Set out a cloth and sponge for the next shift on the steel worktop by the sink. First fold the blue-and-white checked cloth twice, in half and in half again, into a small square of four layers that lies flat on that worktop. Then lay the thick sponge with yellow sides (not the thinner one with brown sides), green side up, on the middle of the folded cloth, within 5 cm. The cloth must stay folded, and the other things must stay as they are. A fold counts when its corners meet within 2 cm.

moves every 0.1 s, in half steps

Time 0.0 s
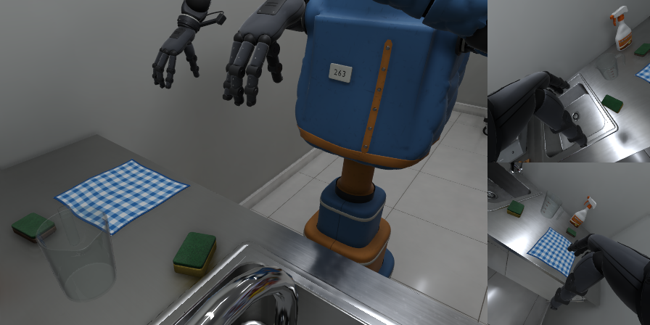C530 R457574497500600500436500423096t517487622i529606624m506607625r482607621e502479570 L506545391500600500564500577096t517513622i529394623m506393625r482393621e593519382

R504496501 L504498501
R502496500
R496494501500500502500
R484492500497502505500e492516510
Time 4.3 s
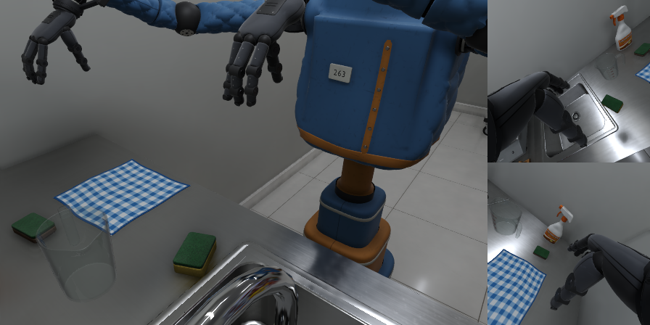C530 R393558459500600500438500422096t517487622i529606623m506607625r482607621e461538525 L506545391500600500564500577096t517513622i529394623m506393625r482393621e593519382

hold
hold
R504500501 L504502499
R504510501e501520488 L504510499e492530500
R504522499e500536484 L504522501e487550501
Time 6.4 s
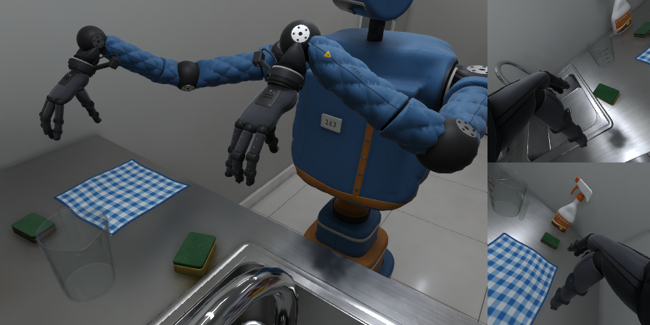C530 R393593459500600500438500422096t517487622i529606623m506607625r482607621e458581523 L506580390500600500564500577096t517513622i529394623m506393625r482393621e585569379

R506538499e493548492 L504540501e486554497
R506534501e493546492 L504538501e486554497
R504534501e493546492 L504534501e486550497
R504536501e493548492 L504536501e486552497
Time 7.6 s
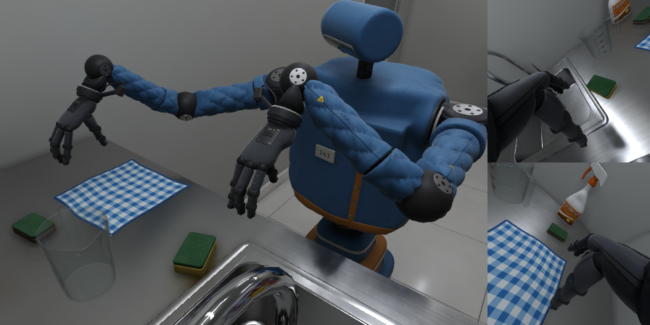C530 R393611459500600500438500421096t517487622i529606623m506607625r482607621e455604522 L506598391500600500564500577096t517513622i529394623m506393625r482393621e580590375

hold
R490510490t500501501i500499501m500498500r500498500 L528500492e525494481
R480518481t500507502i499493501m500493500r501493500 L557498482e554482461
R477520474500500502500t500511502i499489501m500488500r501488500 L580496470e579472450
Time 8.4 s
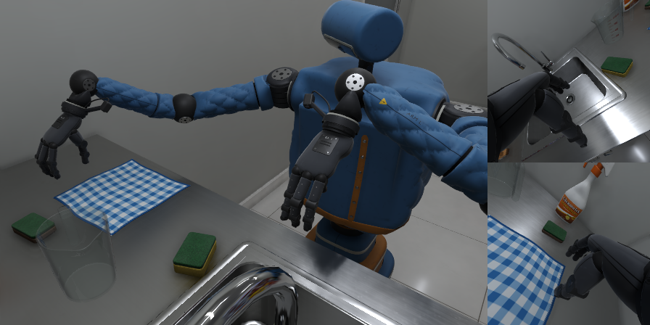C530 R384620451500600500438501421067t517505624i527587625m506589625r484589621e455602511 L533598382500600500564501577096t517513622i529394623m506393625r482393621e610580360

R481516482t500506500i500495500m500489500r501490500 L599496468e622462486
R490508492500502502500t500504500i500495500m500495500r500495500 L588496472e604482494
Rt500503500i500496500m500496500r500497500 L569498476e576502498
R502496500t500503500 L537498488
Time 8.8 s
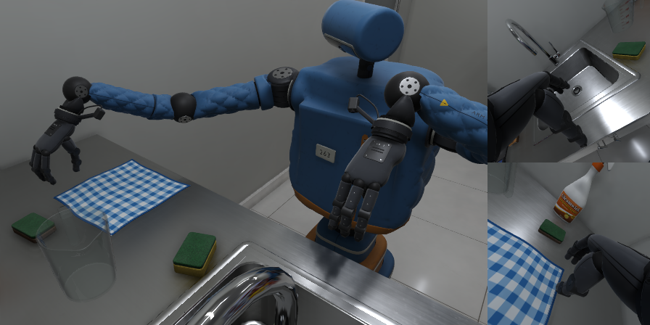C530 R380622449500600500438500422051t517512624i527579625m506580625r485580621e455599507 L551598375500600500564500577096t517513622i529394623m506393625r482393621e633575358

Rt500503500
Ri500498500r500499500 L502498500
Rt500507499i500496499m500498499
R506500501t500501500i500499500m500499500
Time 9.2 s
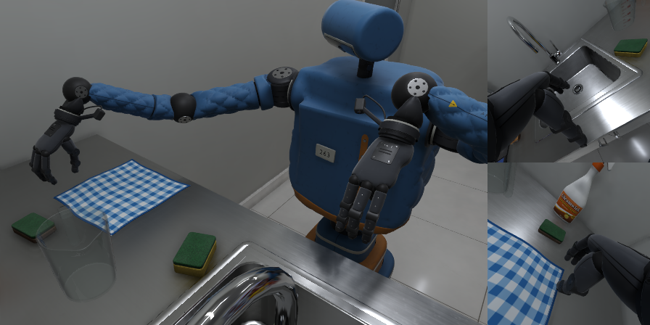C530 R380622449500600500438500422045t517515624i526576625m506578624r485578621e455600507 L553598375500600500564500577096t517513622i529394623m506393625r482393621e635575358

R506520499i500502500m500501500
R505540497m500501500
R504544499t500499500
R504540501
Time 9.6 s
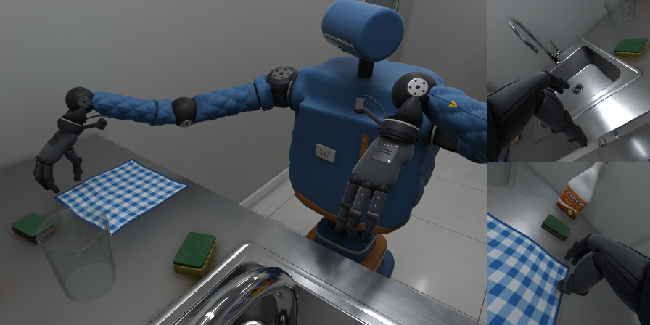C530 R381630448500600500438500422046t517515624i526578625m506578624r485578621e456604508 L553598375500600500564500577096t517513622i529394623m506393625r482393621e635575358

R506532501
R504522501
R504510501
R504502501
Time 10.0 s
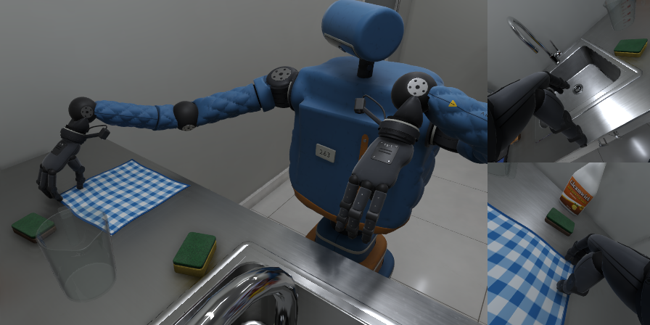C530 R381636448500600500438500422046t517515624i526578625m506578624r485578621e456607509 L553598375500600500564500577096t517513622i529394623m506393625r482393621e635575358

hold
hold
R504502501
R504504501
R503504503
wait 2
R503504503t500505500i500495500m500496500r500495500
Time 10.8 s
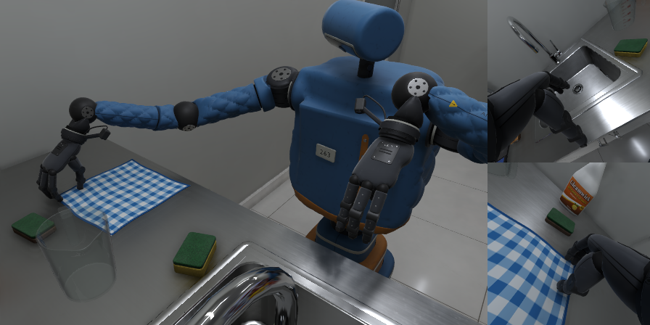C530 R381636448500600500438500422046t517515624i526578625m506578624r485578621e457607509 L553598375500600500564500577096t517513622i529394623m506393625r482393621e635575358

R505506505
R507506508t500505500m500496500r500495500
R507506508t500505500i500495500m500496501r500495500
R507506508t500504500i500495500m500496501r500494500
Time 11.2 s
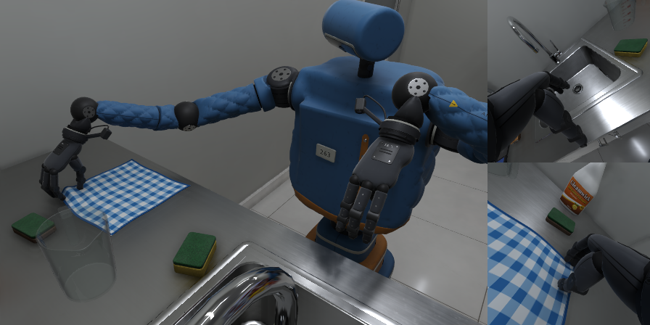C530 R382636449499600500438499422037t517520624i526573625m506573624r485572621e457608510 L553598375500600500564500577096t517513622i529394623m506393625r482393621e635575358

R507506508t500504500i500495500m500496500r500495500
R508506508t500504500i500495500m500495500r500494500 L502498502
R508506508t500504500i500495500m500495500r500494500
R507506508t500504500i500495500m500495500r501494500
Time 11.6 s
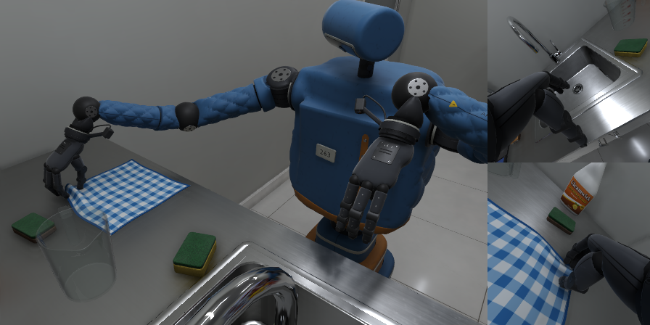C530 R383636450499600500438499422026t517525623i525567625m506568625r486565621e457609512 L553598375500600500564500577096t517513622i529394623m506393625r482393621e635575358

R507506508t500504500i500495500m500495500r501494500
R507506508t500504500i500495500m500495500r501494500
R507506508t500504500i500495500m500495500r501494500
R508506508t500504500i500495500m500495500r501494500
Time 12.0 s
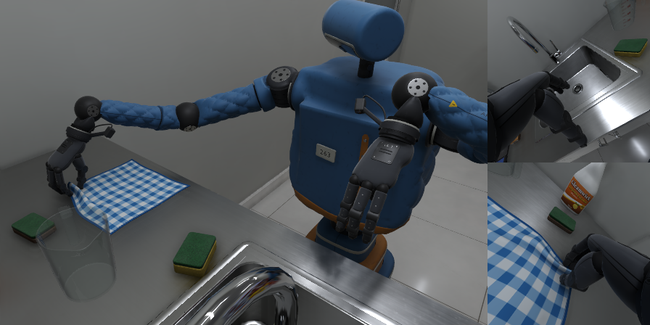C530 R383636451499600500438499422015t517530623i525561625m506561624r486558621e457610514 L553598375500600500564500577096t517513622i529394623m506393625r482393621e635575358

R508506508t500504500i500495500m500495500r501494500
R507506508t500503500i500495500m500495500r501494499
R507506508t500503500i500495500m500495500r501494499
Rt500503500i499495500m500495500r500495500
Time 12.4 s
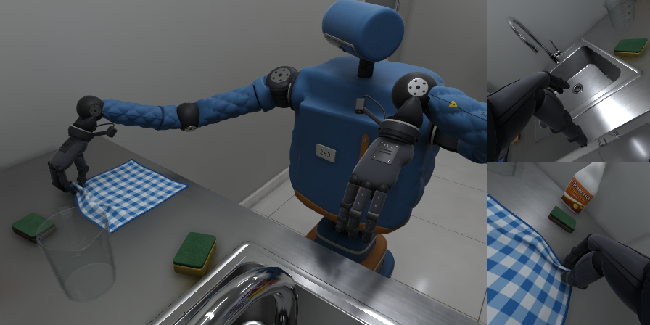C530 R384636452499600500438499422006t517534623i524556625m506556624r487551621e457611515 L553598375500600500564500577096t517513622i529394623m506393625r482393621e635575358

Rt500503500i499495500m500495500
Rt500504500i499495499m500495500
Rt500504500i500495499m500495500
Rt500505500
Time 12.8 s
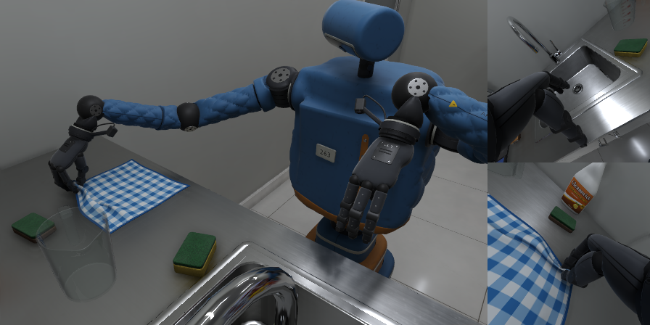C530 R384636452499600499438499422000t517536624i524552625m506551625r487548621e457611516 L553598375500600500564500577096t517513622i529394623m506393625r482393621e635575358

R503506505t500508498i500494498m500498499
Rt502523491i499485494m500493496
Rt505536482i498477489m500489493
R503504503t505539479i498475487m500487493
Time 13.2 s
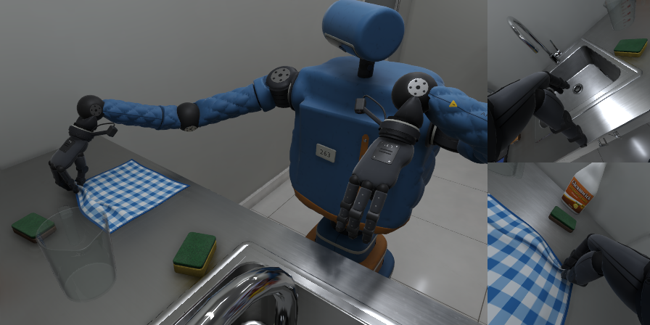C530 R384636452499600500438499422000t517538624i524551625m506550625r487547621e457611516 L553598375500600500564500577096t517513622i529394623m506393625r482393621e635575358

R505488507
R510470512
R515452516t506537480
R519448518
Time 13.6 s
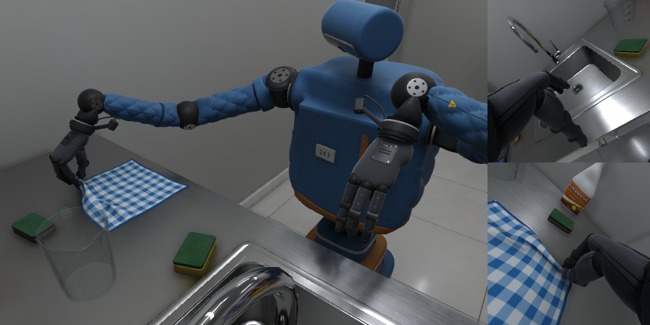C530 R385632454500600500438500422000t516539623i524551625m506549625r487547621e457610518 L553598375500600500564500577096t517513622i529394623m506393625r482393621e635575358

R523452526
R528458531
R533466538
R536474541
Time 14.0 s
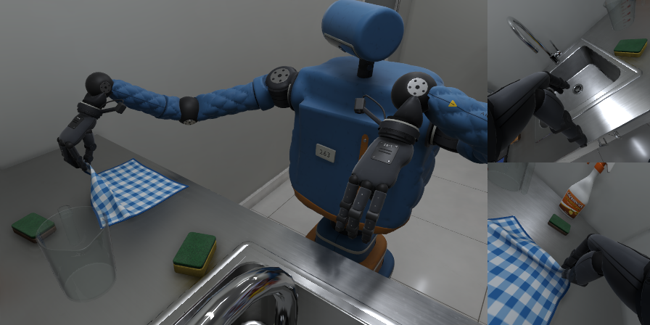C530 R391622461499600500438500422000t516539623i524551625m506549625r487547621e457609525 L553598375500600500564500577096t517513622i529394623m506393625r482393621e635575358

R535480538
R530484533
R520490521
hold
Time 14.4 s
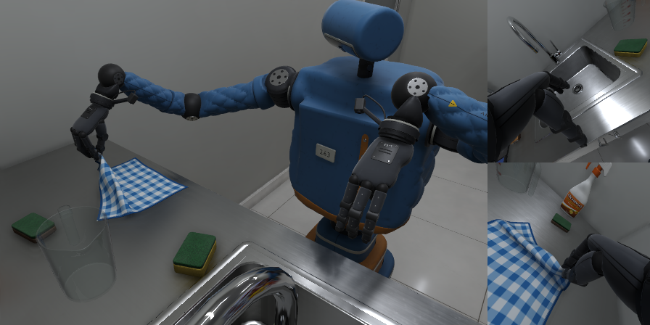C530 R397619468499600500438500422000t516539623i524551625m506549625r487547621e458609534 L553598375500600500564500577096t517513622i529394623m506393625r482393621e635575358

hold
hold
hold
hold
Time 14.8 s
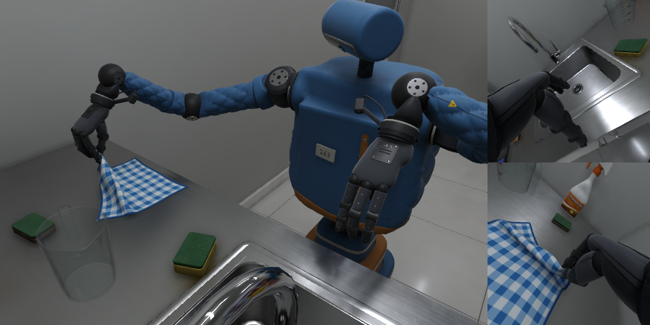C530 R397619468500600500438500422000t516539623i524551625m506549625r487547621e458609534 L553598375500600500564500577096t517513622i529394623m506393625r482393621e635575358

R510502519500504500500
R521508537500508500500
R527510547498510500500
R527514545500510500500
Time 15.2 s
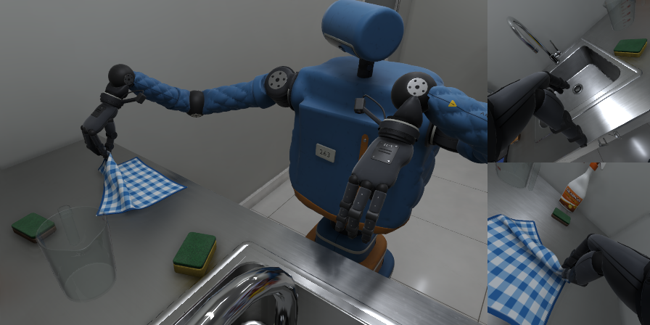C530 R401621475500600499433499426000t516539623i524551625m506549625r487547621e461610543 L553598375500600500564500577096t517513622i529394623m506393625r482393621e635575358

R527520537500506500500
R526526530e520498549
R523530526e518498541
R520530521
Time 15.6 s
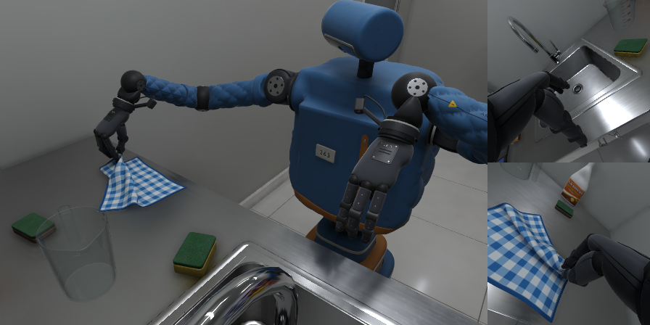C530 R406628482500600499432499427000t516539623i524551625m506549625r487547621e466610555 L553598375500600500564500577096t517513622i529394623m506393625r482393621e635575358

R517528516
R514524511
R509512506
hold
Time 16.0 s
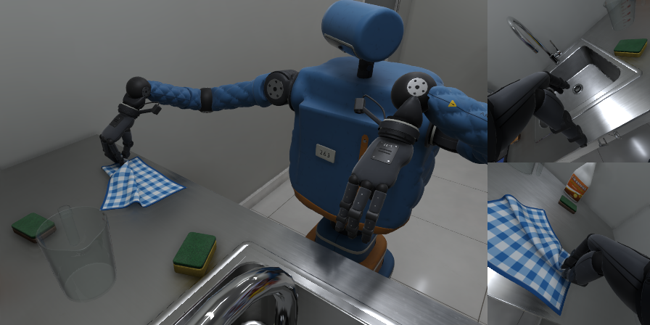C530 R408632483500600499432499427000t516539623i524551625m506549625r487547621e468613558 L553598375500600500564500577096t517513622i529394623m506393625r482393621e635575358

hold
Ri498476488m500488494
Rt504526488i499485493m500496496r500505500
Rt501504497i500503499m500510500r499510500
Rt500488500i501515500m500514500r498519500
Rt500484500i502517499m500518500r499514500
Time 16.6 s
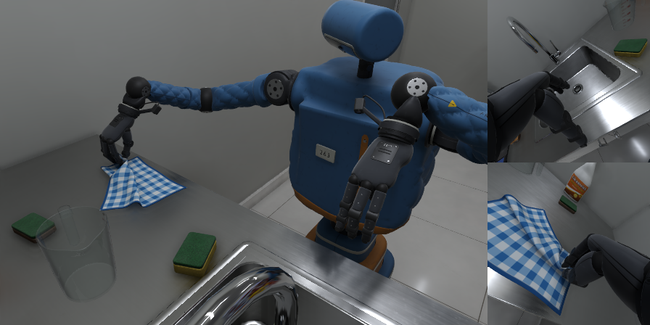C530 R408632483500600500432499427001t517539622i524556625m506557624r487557621e468613558 L553598375500600500564500577096t517513622i529394623m506393625r482393621e635575358

Rt500483501i502516499
Rt500493501i501507500m500507500r499506500
Ri500501500
Rr500503500
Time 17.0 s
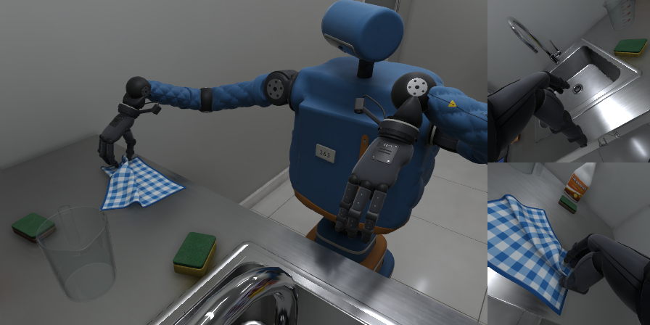C530 R408632483500600500432499427029t517524624i526570625m506569624r486568621e468613558 L553598375500600500564500577096t517513622i529394623m506393625r482393621e635575358

Rt500501500
Rm500499500
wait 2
R504474501t500494500i501506500m500506500r499506500
R503452497500504500500t500491500i501509500m500510500r499509500
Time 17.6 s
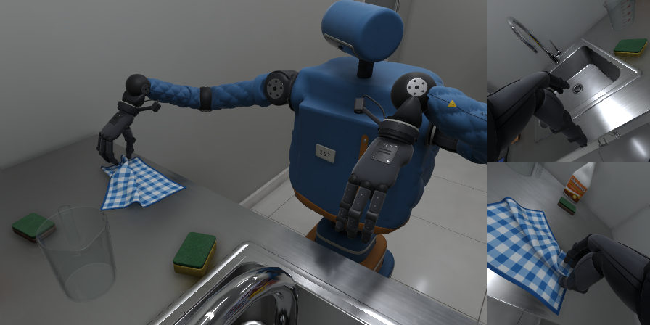C530 R408629483500600499432499427033t517522624i526572624m506571624r485572621e468612558 L553598375500600500564500577096t517513622i529394623m506393625r482393621e635575358

R508454473500514500500
R513468448500522500500
R515484434500528500500
R516496428500532500500
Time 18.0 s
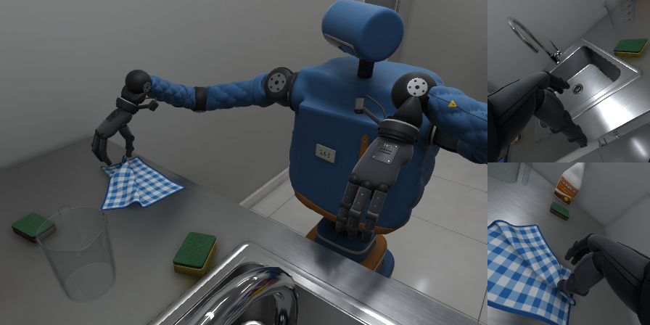C530 R410624471500600500419500441045t517516624i526578624m506578624r485578621e463609550 L553598375500600500564500577096t517513622i529394623m506393625r482393621e635575358

R518500426500532500500
R516500426500532502500
R516500426500532502500
R516500426500532500500
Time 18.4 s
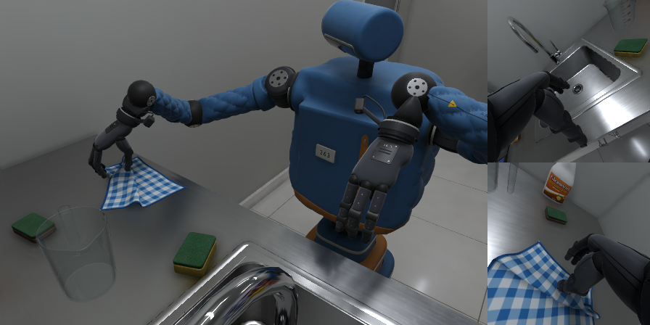C530 R413625454500600500407500463046t517516624i526578624m506578624r485578621e459615531 L553598375500600500564500577096t517513622i529394623m506393625r482393621e635575358

R516502426500532500500
R516502428500532502500
R515500440500526502500
R512498455500518502500
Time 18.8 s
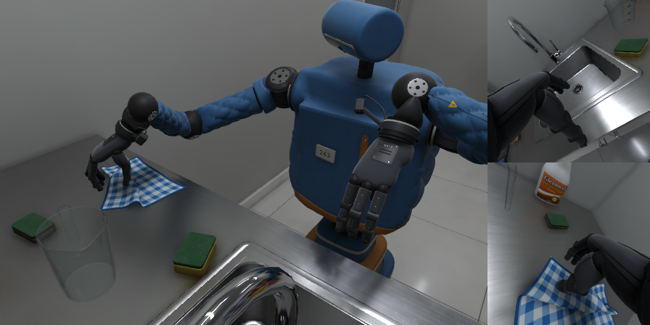C530 R416625440500600500401500484046t517516624i526578624m506578624r485578621e459616511 L553598375500600500564500577096t517513622i529394623m506393625r482393621e635575358

R507498477500510500500
hold
hold
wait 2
R500498502
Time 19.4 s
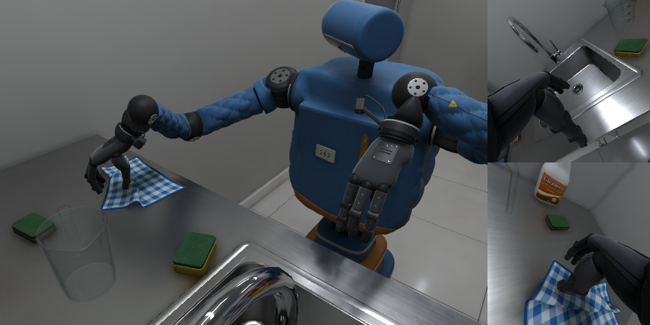C530 R416625438500600500401500487046t517516624i526578624m506578624r485578621e459616507 L553598375500600500564500577096t517513622i529394623m506393625r482393621e635575358

R500500502
hold
R502498502
hold
hold
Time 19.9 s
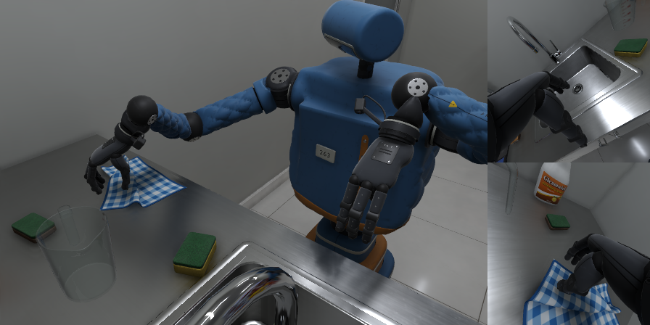C530 R416626438500600500401500487046t517516624i526578624m506578624r485578621e459616507 L553598375500600500564500577096t517513622i529394623m506393625r482393621e635575358

R503516497
R503536495
R503538495
R502528498
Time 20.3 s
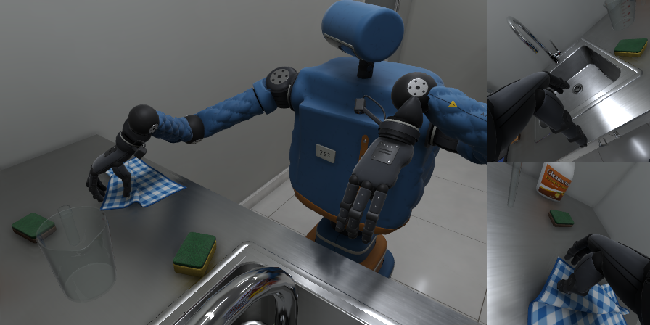C530 R416632437500600500401500487046t517516624i526578624m506578624r485578621e460619508 L553598375500600500564500577096t517513622i529394623m506393625r482393621e635575358

R502524500
R502520502
R502510502
hold
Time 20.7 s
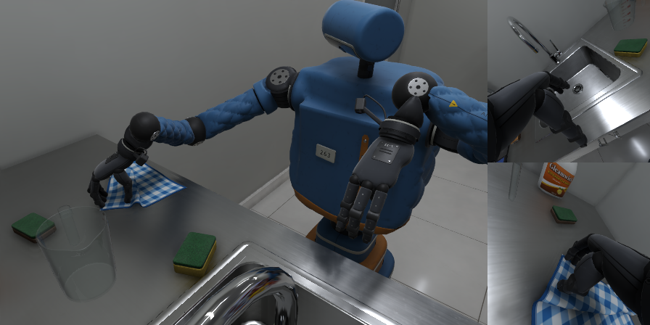C530 R416636437500600500401500487046t517516624i526578624m506578624r485578621e461621509 L553598375500600500564500577096t517513622i529394623m506393625r482393621e635575358

R502506500
hold
Rt500504500i500498500m500498500r500497500
R506506501t500506500i500496500m500496500r500495500
R508506502r500495500
R507506504t501505500i500496500m500496500r500494500
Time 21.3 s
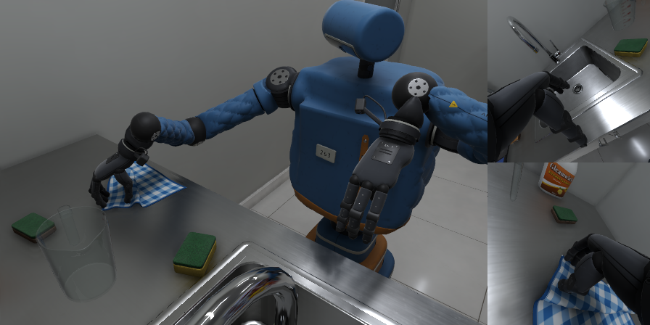C530 R416636437500600500401500487041t516518624i526576624m506576624r485575621e461621509 L553598375500600500564500577096t517513622i529394623m506393625r482393621e635575358

R507506504t501505500i500496500m500496500r501494500
R507506504i500496500m500496500r500494500
R507506504t501504500i500496500m500496500r501494500
R507506504t501504500i500496500m500496500r501494500
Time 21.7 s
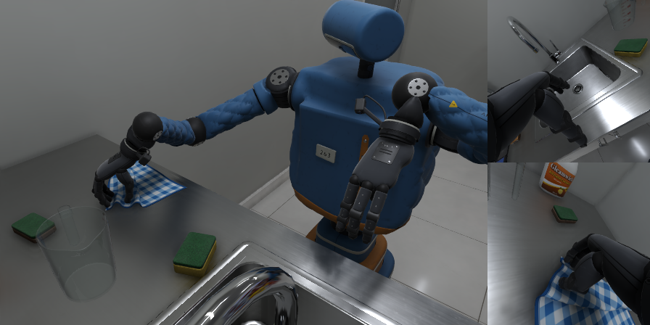C530 R418636437500600500401500487031t516523623i526571624m506570624r486567621e461621509 L553598375500600500564500577096t517513622i529394623m506393625r482393621e635575358

R509506504t500504500i500496500m500496500r501494500
R510506502t500504500i500496500m500496500r501494500
R508506502t500503500i500496500m500496500r501494500
R508506502t500503500i500496500m500496500r501494500
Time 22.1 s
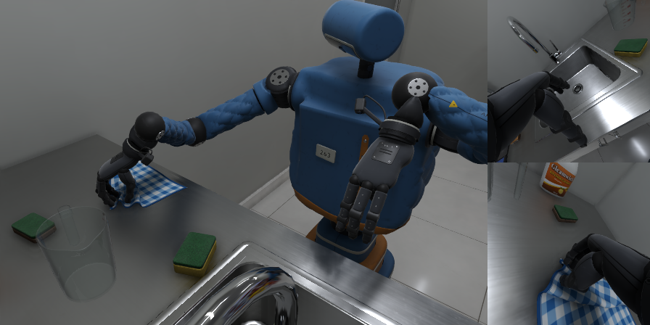C530 R419636437500600500401500487022t516527623i525566624m506566624r486559621e461622509 L553598375500600500564500577096t517513622i529394623m506393625r482393621e635575358

R509506504t500503500i500496500m500496500r501494500
R509506504t500503500i500496500m500496500r501494499
R509506504t500503500i500496500m500496500r501494499
R509506504t500502501i500496501m500496501r501494500
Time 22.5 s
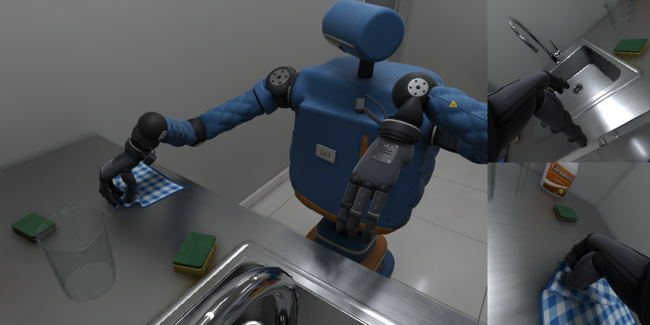C530 R420636437499600500401499487012t517532623i525561624m506561624r487552621e461622510 L553598375500600500564500577096t517513622i529394623m506393625r482393621e635575358

R507506504t500502501i500496501m500496501
Rt500503500i500496500m500496500
R506508501t500505500i499493500m500495500
Rt500505500i499494500m500495500
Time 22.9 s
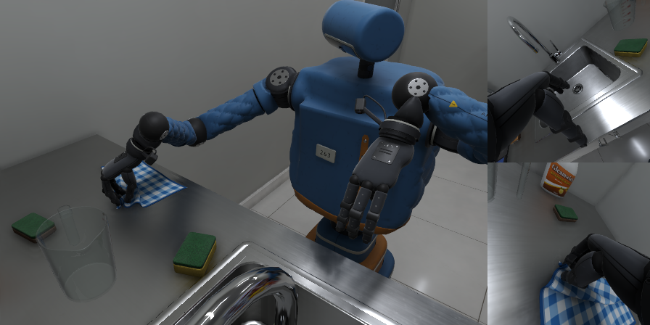C530 R421636437499600499401499487004t517536623i524556625m506556625r487548621e462622510 L553598375500600500564500577096t517513622i529394623m506393625r482393621e635575358

Rt500504500i499494500m500495500
Rt500505500i499493499m500495500
R503508503t500506500m500494500
Rt500502500i500496499m500499500
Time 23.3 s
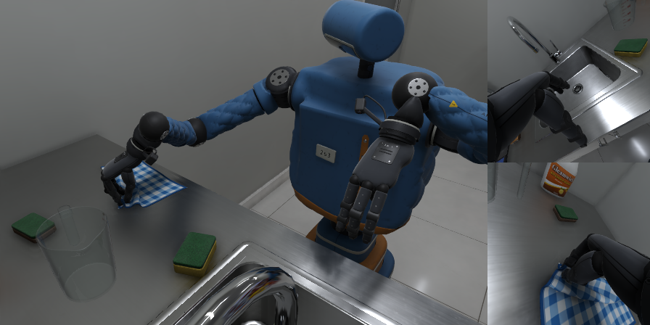C530 R421636437499600499401499487000t516538624i524552625m506551625r487548621e462622510 L553598375500600500564500577096t517513622i529394623m506393625r482393621e635575358

Rt502517494i499488496m500495497
Rt505531486i498479491m500490495
R505494507t507540478i498474487m500487493
R508474512
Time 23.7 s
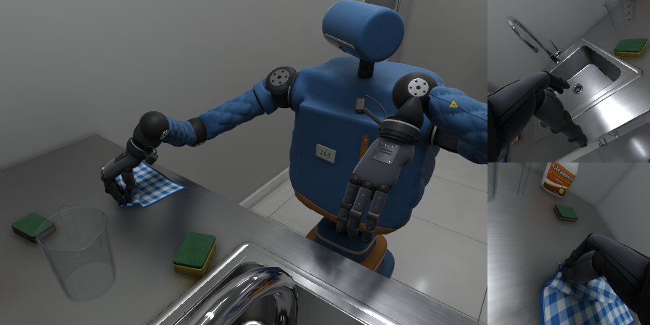C530 R421635438500600500401500487000t516539624i524551625m506550625r487548621e461622510 L553598375500600500564500577096t517513622i529394623m506393625r482393621e635575358

R513456515500496500500
R519448516500492500500
R527452516500484500500
R536458514500474500500e491484521
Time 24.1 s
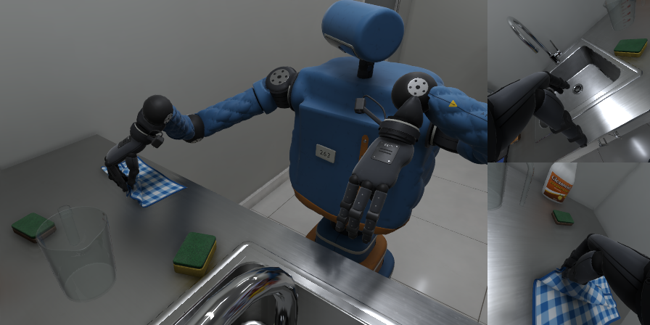C530 R425626441500600500402500480000t516539624i524550625m506550625r487548621e460619512 L553598375500600500564500577096t517513622i529394623m506393625r482393621e635575358

R538468512500468500500e491482533
R540478513500466500500e491480541
R540490515500464500500e495488542
R538500514500464500500e501500541
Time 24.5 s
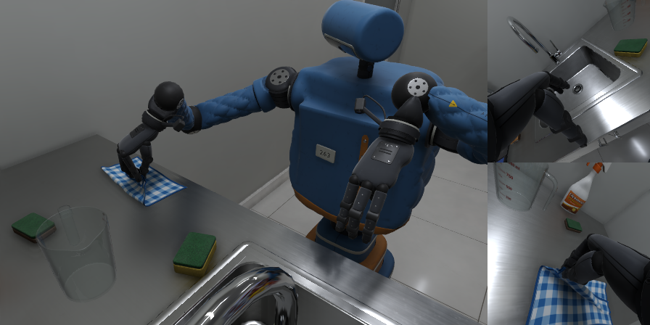C530 R434621444499600500411499455000t516539624i524550625m506550625r487548621e458615521 L553598375500600500564500577096t517513622i529394623m506393625r482393621e635575358

R538512514498466500500
R537520518496466501500
R535528520495472505500
R531534517494480507500
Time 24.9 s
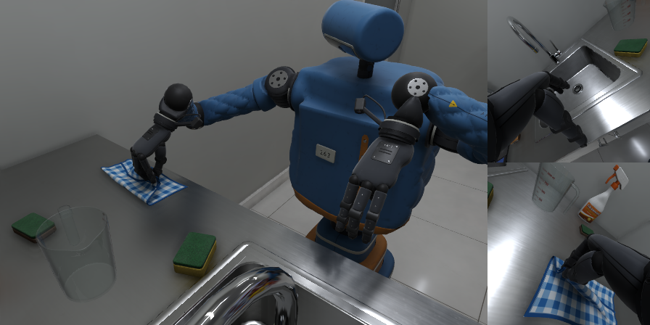C530 R441626447497600497424496435000t515539624i524550625m506550625r487548621e460617533 L553598375500600500564500577096t517513622i529394623m506393625r482393621e635575358

R526534514492488507500
R517530514492496507500
R510518510
hold
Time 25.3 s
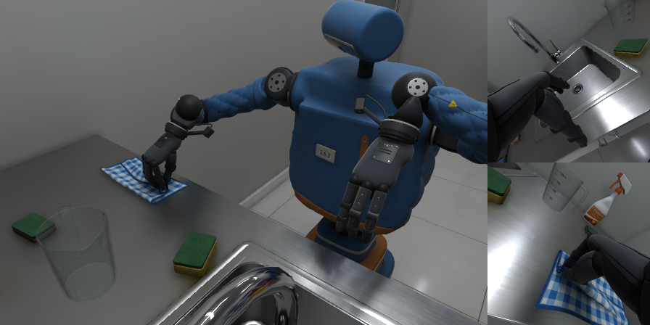C530 R445633449493599493428490431000t515539624i524550625m506550625r487548621e463618542 L553598375500600500564500577096t517513622i529394623m506393625r482393621e635575358

R502498500500500500500
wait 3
Rt506533482i498480490m500492494r500502500
Rt503513493i500497497m500504498r499508500
Rt502490499i501515500m500518501r498518500
